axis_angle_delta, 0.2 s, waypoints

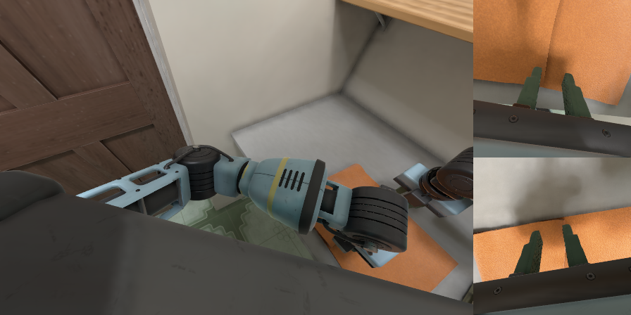R 464 -390 856, 20 -21 -96, -73 -68 -1, 29. L 316 -225 862, 10 -32 -94, -73 -67 15, 30. Base. Head 14 55. Camera 181 18 1307, 56 14 -82, 24 -97 0

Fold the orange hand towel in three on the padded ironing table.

right position: 1.2 1.5 -0.2; rotation: -0.08 0.99 0.08 0.2; gripper: 2.3
left position: 1.5 0.8 -0.2; rotation: 0.67 -0.75 0.01 4.5; gripper: 2.4
base: 0.0 0.0 0.0
